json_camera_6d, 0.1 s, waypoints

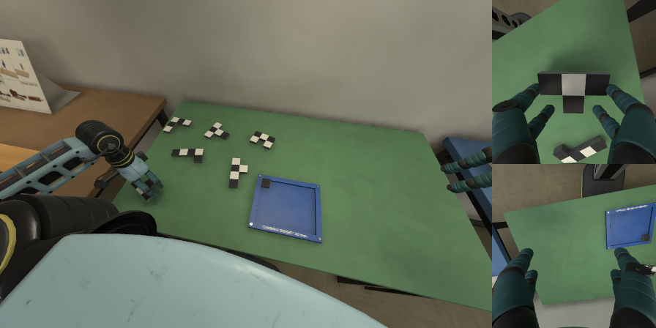R 400 40 250, 0 56 83, -94 -29 20, 112, tips 19 -66 131, 19 66 131, -19 66 131, -19 -66 131. L -334 64 561, 0 56 83, -79 -51 34, 90, tips 19 52 131, 19 -54 131, -19 -38 133, -19 38 133. Base. Head 21 56. Camera 553, 0 -55 -83
{"right": {"position": [0.400, 0.040, 0.250], "rotation": [-0.354, 0.777, -0.520, -0.935, -0.295, 0.196], "gripper": 0.112, "thumb": [0.019, -0.066, 0.131], "index": [0.019, 0.066, 0.131], "middle": [-0.019, 0.066, 0.131], "ring": [-0.019, -0.066, 0.131]}, "left": {"position": [-0.334, 0.064, 0.561], "rotation": [-0.613, 0.657, -0.439, -0.790, -0.510, 0.341], "gripper": 0.090, "thumb": [0.019, 0.052, 0.131], "index": [0.019, -0.054, 0.131], "middle": [-0.019, -0.038, 0.133], "ring": [-0.019, 0.038, 0.133]}, "base": [0.000, 0.000, 0.000], "head": [0.362, 0.982]}

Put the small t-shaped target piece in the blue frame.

{"right": {"position": [0.400, 0.040, 0.251], "rotation": [-0.354, 0.778, -0.520, -0.935, -0.295, 0.195], "gripper": 0.112, "thumb": [0.019, -0.066, 0.131], "index": [0.019, 0.066, 0.131], "middle": [-0.019, 0.066, 0.131], "ring": [-0.019, -0.066, 0.131]}, "left": {"position": [-0.202, 0.030, 0.558], "rotation": [-0.985, 0.139, -0.101, -0.172, -0.820, 0.546], "gripper": 0.075, "thumb": [0.019, 0.043, 0.132], "index": [0.019, -0.038, 0.133], "middle": [-0.019, -0.038, 0.133], "ring": [-0.019, 0.037, 0.133]}, "base": [0.000, -0.001, -0.001], "head": [0.353, 0.980]}
